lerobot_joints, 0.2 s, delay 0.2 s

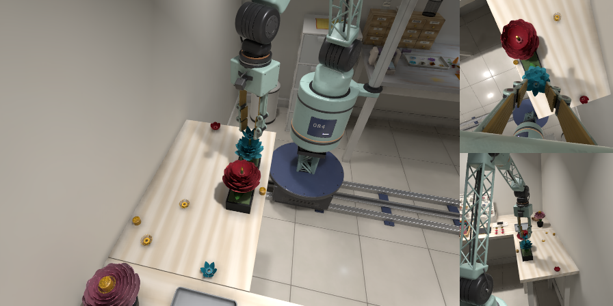R joints 29 21 116 0 44 0, 578 -304 215, 0 0 -100, -49 -87 0, 51. Torso joints 21. Base. Camera 1278 -208 788, -69 -17 -70, -23 97 0
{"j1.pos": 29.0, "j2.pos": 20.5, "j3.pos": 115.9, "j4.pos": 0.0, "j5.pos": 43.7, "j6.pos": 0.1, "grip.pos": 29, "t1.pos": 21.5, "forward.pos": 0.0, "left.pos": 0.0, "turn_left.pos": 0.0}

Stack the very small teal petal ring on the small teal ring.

{"j1.pos": 29.1, "j2.pos": 21.3, "j3.pos": 116.5, "j4.pos": 0.0, "j5.pos": 42.2, "j6.pos": 0.0, "grip.pos": 26, "t1.pos": 21.5, "forward.pos": 0.0, "left.pos": 0.0, "turn_left.pos": 0.0}
